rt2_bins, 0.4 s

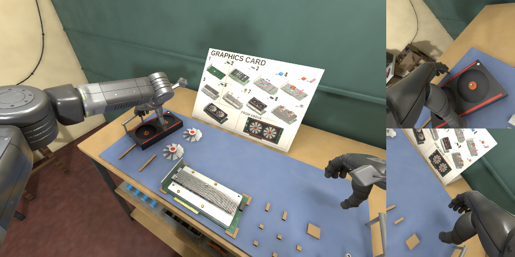R 408 -292 122, 0 0 -100, 100 1 0, 63, tips 15 8 125, 21 85 126, 4 86 126, -12 86 122, -27 88 109. L 661 250 66, 0 0 -100, -64 -77 0, 96, tips 15 21 118, 21 -115 119, 4 -116 120, -12 -116 116, -28 -113 96. Base. Camera 145 12 518, 73 12 -67, 14 -99 -2

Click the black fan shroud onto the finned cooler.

0 128 128 128 128 128 128 88 128 128 128 128 128 128 128 128 128 128 128 128 128 128 128 128 126 108 128 128 130 0 128 128 128 128 128 128 128 128 128 128 128 128 128 128 128 128 128 128
